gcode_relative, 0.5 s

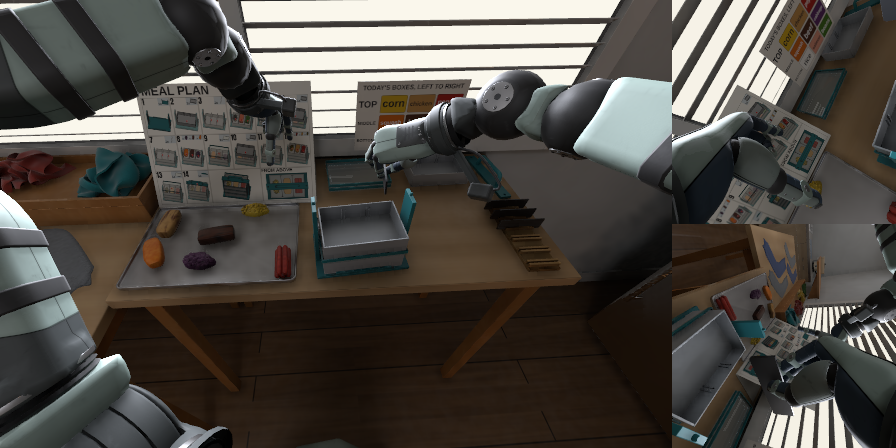R 526 94 238, 49 26 -83, -33 94 9, 0, tips 12 32 104, 20 42 106, 4 44 105, -8 36 47. L 540 299 231, -1 1 -100, -100 -10 1, 56, tips 12 8 104, 12 -86 105, 5 -37 62, -8 -34 55. Base. Head 21 46. Camera 130 30 514, 65 25 -72, 35 -94 0

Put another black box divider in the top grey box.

T1 G91 G1 X-20.3 Y41.0 Z-67.1 A-0.4 B-0.7 C11.0 S0.0
T2 G91 G1 X0.0 Y0.4 Z-0.1 A0.0 B0.0 C0.0 S56.1
